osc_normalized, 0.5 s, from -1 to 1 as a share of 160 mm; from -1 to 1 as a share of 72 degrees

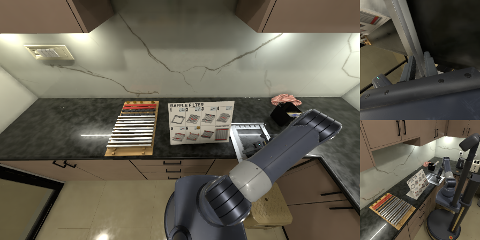R 344 -282 24, -1 71 -70, 1 -70 -72, 21. Base. Head 0 52. Camera 16 152 787, 62 0 -78, 0 -100 0

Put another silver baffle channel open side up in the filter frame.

[-0.007, -0.026, 0.145, -0.004, 0.000, 0.000, 0.62, 0.000, 0.000, 0.000, 0.000, 0.000]
